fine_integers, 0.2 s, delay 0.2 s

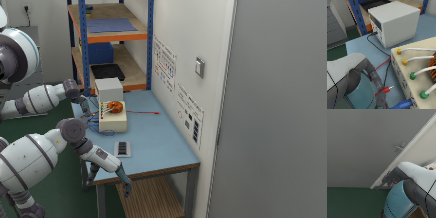R 632 -221 1103, 0 0 -100, 100 0 0, 119, tips 21 -14 152, 30 130 154, 6 130 154. L 164 627 840, 38 -5 -92, 43 -88 22, 0, tips 25 -41 134, 28 -67 136, 9 -56 78. Base. Camera 1031 -1162 1974, -19 86 -48, 97 24 4
63160,-22122,110346,-22209,-22201,-24,11900,2132,-1353,15193,2994,12961,15359,575,13025,15449,16428,62690,84030,28582,7186,5537,0,2538,-4110,13397,2784,-6682,13597,851,-5587,7776,0,0,0

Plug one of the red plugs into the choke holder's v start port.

63150,-22152,110368,-22209,-22200,-25,11900,2125,-1344,15195,2996,12954,15362,572,13016,15452,17510,63221,83841,28773,5859,4528,0,2626,-4814,13102,2902,-5964,13148,849,-5587,7754,9,4,-2
